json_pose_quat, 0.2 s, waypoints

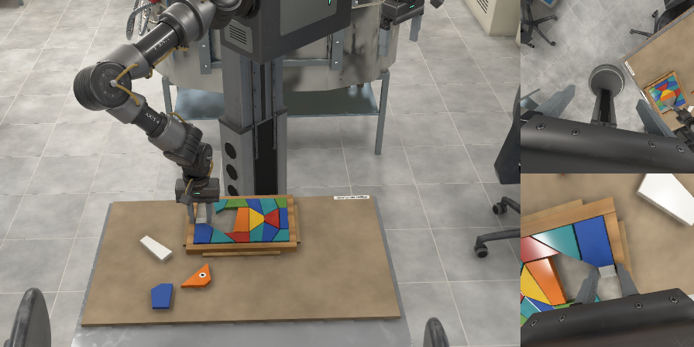R 195 -456 46, 0 0 -100, -66 -75 0, 34. L 379 79 437, 0 0 -100, 0 -100 0, 110. Base. Camera 1272 -1156 1172, -60 51 -61, 66 75 -2
{"right": {"position": [0.195, -0.456, 0.046], "rotation": [0.001, 0.935, -0.355, 0.001], "gripper": 0.034}, "left": {"position": [0.379, 0.079, 0.437], "rotation": [0.000, 1.000, 0.001, 0.000], "gripper": 0.110}, "base": [0.000, 0.000, 0.000]}

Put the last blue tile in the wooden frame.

{"right": {"position": [0.195, -0.456, 0.053]}}
